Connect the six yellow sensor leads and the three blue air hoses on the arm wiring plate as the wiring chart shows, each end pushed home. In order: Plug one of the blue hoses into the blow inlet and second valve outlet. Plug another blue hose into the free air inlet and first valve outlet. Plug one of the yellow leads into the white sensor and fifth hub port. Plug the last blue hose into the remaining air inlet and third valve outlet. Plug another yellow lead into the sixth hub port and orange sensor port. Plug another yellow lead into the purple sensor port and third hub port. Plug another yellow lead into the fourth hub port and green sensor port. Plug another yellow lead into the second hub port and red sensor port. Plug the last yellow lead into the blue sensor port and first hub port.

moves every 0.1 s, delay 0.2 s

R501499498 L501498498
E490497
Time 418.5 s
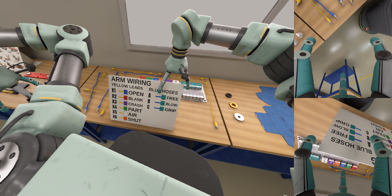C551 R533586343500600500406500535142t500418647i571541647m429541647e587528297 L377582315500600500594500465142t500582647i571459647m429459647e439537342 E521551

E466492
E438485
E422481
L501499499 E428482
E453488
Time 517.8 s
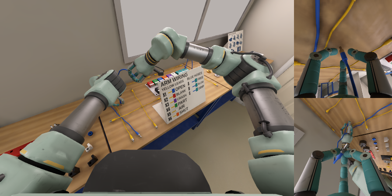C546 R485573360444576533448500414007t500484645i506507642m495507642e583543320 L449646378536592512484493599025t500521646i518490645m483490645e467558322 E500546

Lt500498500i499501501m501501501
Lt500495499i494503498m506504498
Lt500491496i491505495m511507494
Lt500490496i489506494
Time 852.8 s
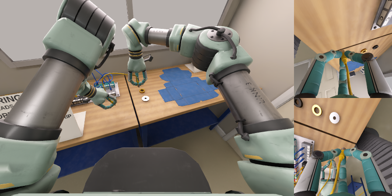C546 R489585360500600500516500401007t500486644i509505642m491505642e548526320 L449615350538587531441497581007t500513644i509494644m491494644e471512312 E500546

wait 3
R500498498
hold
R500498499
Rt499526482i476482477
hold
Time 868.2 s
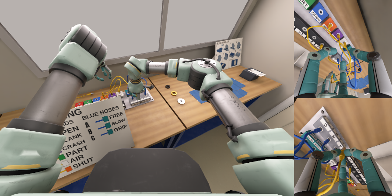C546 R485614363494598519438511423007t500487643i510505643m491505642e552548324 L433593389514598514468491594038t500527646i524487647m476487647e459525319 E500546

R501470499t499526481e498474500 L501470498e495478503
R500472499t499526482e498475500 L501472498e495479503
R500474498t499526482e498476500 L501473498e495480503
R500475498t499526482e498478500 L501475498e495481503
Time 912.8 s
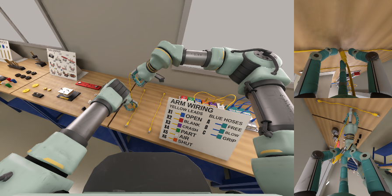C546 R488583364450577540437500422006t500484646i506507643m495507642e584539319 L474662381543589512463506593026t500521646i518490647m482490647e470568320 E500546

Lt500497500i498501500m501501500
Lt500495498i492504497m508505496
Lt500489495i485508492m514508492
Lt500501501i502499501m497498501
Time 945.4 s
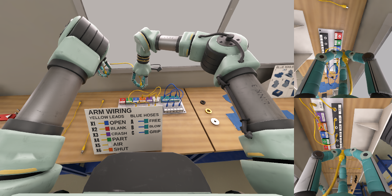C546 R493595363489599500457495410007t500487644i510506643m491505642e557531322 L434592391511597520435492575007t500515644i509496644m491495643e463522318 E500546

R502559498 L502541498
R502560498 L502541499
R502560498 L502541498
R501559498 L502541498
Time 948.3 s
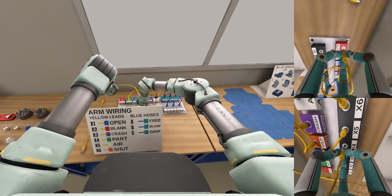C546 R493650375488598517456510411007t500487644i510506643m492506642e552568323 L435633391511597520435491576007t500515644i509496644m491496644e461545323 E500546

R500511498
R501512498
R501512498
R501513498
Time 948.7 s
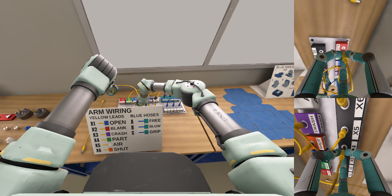C546 R492653375489598516456509411007t500487644i510506643m492506642e550570322 L435633391511597520435491576007t500515644i509496644m491496644e461545323 E500546

R501514498
hold
R500510498
R501504498
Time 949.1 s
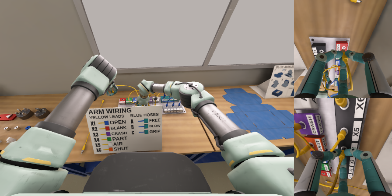C546 R492655376489598516456510411007t500487643i510506643m492506642e549572323 L435632392511597520435491576007t500515644i509496644m491496644e461546324 E500546

R501500498
R501498498
R501496498
hold
hold
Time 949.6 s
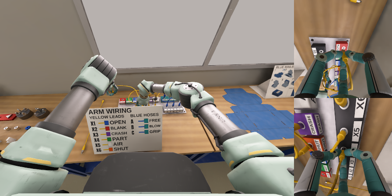C546 R492655375489598516456509411007t500487643i510506643m492506642e549572322 L435633392511597520435492576007t500515644i509496644m491496644e461546323 E500546

hold
hold
hold
Rt500525484i471483475m527483476
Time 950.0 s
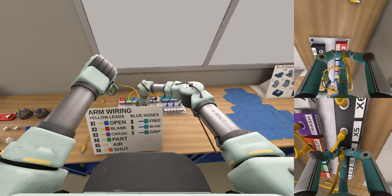C546 R493655375489598516456509411007t500487644i510506643m492506642e549571322 L435633391511597520435491576007t500515644i509496644m491496644e461545323 E500546

Rt500518489i478487483m520487484
Rt500502499i496497497m503497498
Rt500488503i511506503m487506504
Rt500486503i514508504m484508505
Rt500486502i515509503m483509504
Rt500490502i507504502m492504502
Rt500493501i502501500 Lt500471479i479518481m524523476
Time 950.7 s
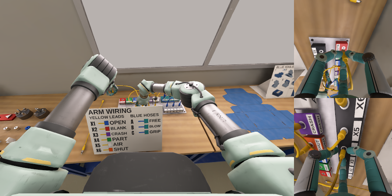C546 R493654375489598516456509411034t500474646i522513646m479512646e550571322 L435633391511597520435491576007t500515644i509496644m491496644e461545323 E500546

Ri499499500
Rt500498500
Rt500501500m497501500
hold
Rt500502500m497502501
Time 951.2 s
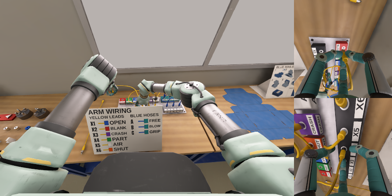C546 R493654375489598516456509411039t500470647i524513647m478513646e550571322 L435633391511597520435491576007t500515644i509496644m491496644e461545323 E500546

Rm496502501
R500498498t500501500
R500495498t500501500
R500490498t500501500m496502501
R500481499t500501500
R500470499
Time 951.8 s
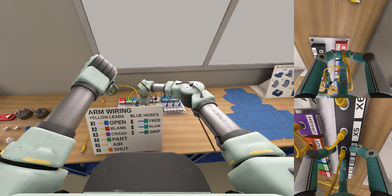C546 R492654375489598516456509411039t500472647i524513647m476514646e550570322 L435633391511597520435491576007t500515644i509496644m491496644e461545323 E500546

R500458499
R501448498m500500501
R502439499m502499500
R502434498 L500498498
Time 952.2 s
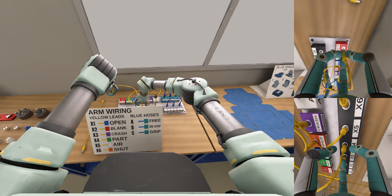C546 R492645375489598516456509411040t500473647i524513647m474515647e552563323 L435633391511597520435492576007t500515644i509496644m491496644e461545323 E500546

R507432498m502499499 L498498496
R513433497 L494498494
R524436497 L488498490
R534440496500500501500 L484498487
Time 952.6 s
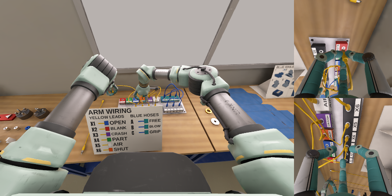C546 R493626375489598516456510411039t500473647i524513647m476514647e556550324 L435633391511597520435492576007t500515644i509496644m491496644e461545323 E500546

R540447496 L481497485500499500500
R542454496501499501500 L480497485e493504502
R536464496 L483497487e496506501
R528474497 L487498489
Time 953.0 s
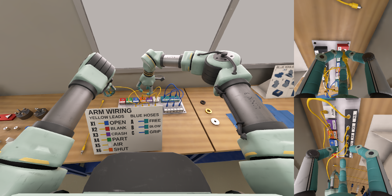C546 R503608374488598516456510411038t500473647i524513647m476514647e568538322 L430632388511597520435491576007t500515644i509496644m491496644e460543323 E500546

R517484497 L493499493
R508492498500500500500 L496499495
R503496498
hold
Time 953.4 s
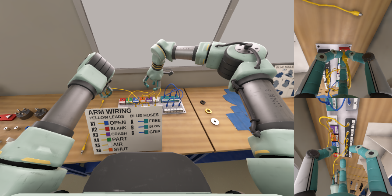C546 R511600374488598517457510411038t500473647i524513647m476514647e574534320 L426633385511597520435492575007t500515644i509496644m491496644e459544323 E500546

hold
hold
hold
B499505493
B496513480
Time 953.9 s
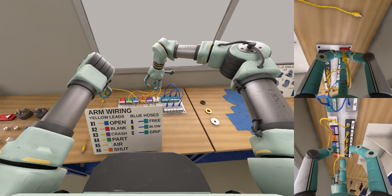C546 R512600374488598517456510411038t500473647i524513647m476514647e575534320 L425633385511597520435492575007t500515644i509496644m491496644e459543323 E500546

B494523463
B492533450
L496498497 B490541438
B489546430
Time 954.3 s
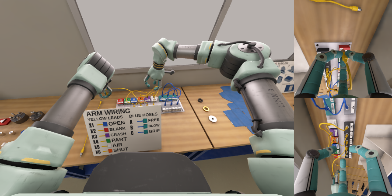C546 R511600373487598517456510411038t500473647i524513647m476514647e573534320 L425632384510597520435491575007t500515644i509496644m491496644e457543322 E500546

B489548426
B489548426
B490546429
B491541437
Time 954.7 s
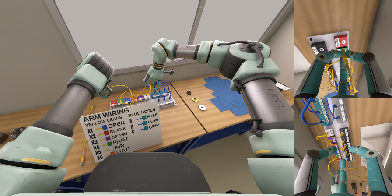C546 R512599374488598517457510410038t500473647i524513647m476514647e575534318 L425632385511597520435492575007t500515644i509496644m491496644e460544324 E500546

B492534448
B494525461
B496515476
hold
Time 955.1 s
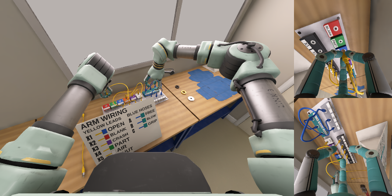C546 R512600374488598517457510410038t500473647i524513647m476514647e576534320 L426633385511597520435492575007t500515644i509496644m491496644e460544324 E500546

hold
hold
hold
hold
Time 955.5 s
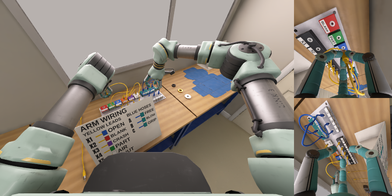C546 R512600374488598517456510411038t500473647i524513647m476514647e575534320 L426632385511597520435492575007t500515644i509496644m491496644e460544323 E500546

hold
hold
hold
hold
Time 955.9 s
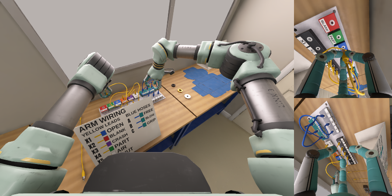C546 R511600374488598517457510410038t500473647i524513647m476514647e575534320 L425632385511597520435492575007t500515644i509496644m491496644e459543323 E500546

L501504498
L499511497
L498521496500499500500
L497530496
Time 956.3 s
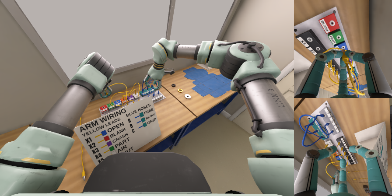C546 R511600374488598517456510411038t500473647i524513647m476514647e574534320 L425633385511597520435492575007t500515644i509496644m491496644e459544323 E500546

L498535496500499501500i480518482
L498535497
L500528497
L500520498t500473482i469516472m531517472
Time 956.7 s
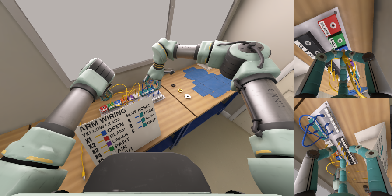C546 R512600374488598517457510410038t500473647i524513647m476514647e575534320 L425642384510597520434492575007t500515644i509496644m491496643e458552324 E500546

L501511498
hold
hold
hold
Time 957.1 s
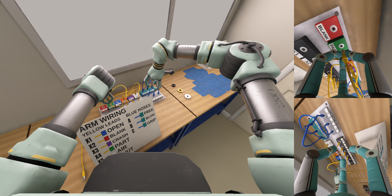C546 R512600374488598517457510410038t500473647i524513647m476514647e575534320 L425649384510597520434491575006t500514644i508495644m492494643e457556324 E500546

hold
L500501498500499501500
L500503499499499501500
L500506499
L499507499498500501500
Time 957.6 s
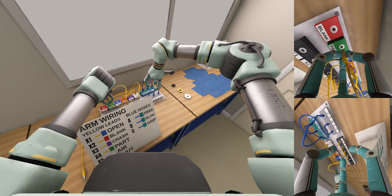C546 R512600374488598517456510411038t500473647i524513647m476514647e575534320 L424650384509598520434491574006t500514644i508495644m492494643e457556324 E500546

L499508498
L499508498
L500507498
L500506498
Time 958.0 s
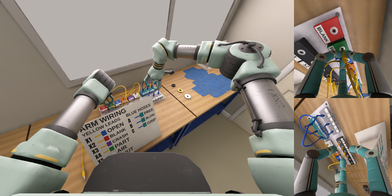C546 R512600374488598517456510411038t500473647i524513647m476514647e575534320 L424653384508598518434492575006t500514644i508495644m492494643e456559324 E500546

hold
hold
hold
L500505498
